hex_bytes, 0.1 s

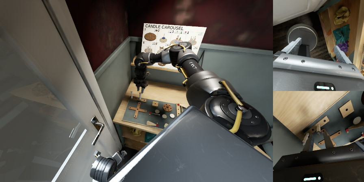R 33 607 577, 0 100 -1, 79 0 -61, 32. L -110 690 91, 9 97 24, 72 -23 66, 110. Base. Head -38 47. Camera 749, 0 73 69, 100 0 0

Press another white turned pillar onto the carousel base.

7FB80389C800800800B4A800800800800800800000800800800800800
